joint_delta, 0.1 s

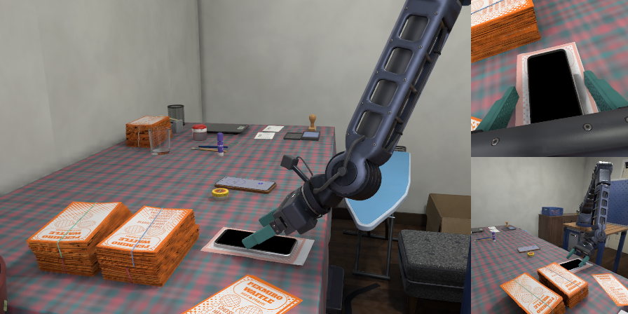R joints -45 53 -4 101 -110 37 -29, 858 374 32, 80 -9 -59, -11 -99 0, 95. Camera 693 1148 404, 25 -93 -26, -97 -26 -2

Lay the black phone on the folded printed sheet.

R492459500524528498470509
